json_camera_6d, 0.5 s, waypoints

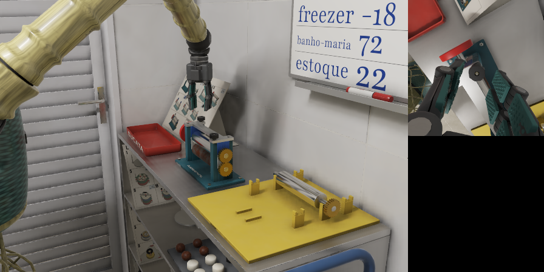R -13 -113 1449, 2 96 29, 94 8 -33, 44. Base. Camera 546, -2 -95 -30
{"arm": {"position": [-0.013, -0.113, 1.449], "rotation": [0.339, -0.283, 0.897, 0.941, 0.080, -0.330], "gripper": 0.044}, "base": [0.000, 0.000, 0.000]}

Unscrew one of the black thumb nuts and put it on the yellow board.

{"arm": {"position": [-0.010, -0.073, 1.461], "rotation": [0.346, -0.282, 0.895, 0.938, 0.083, -0.337], "gripper": 0.044}, "base": [0.000, 0.000, 0.000]}
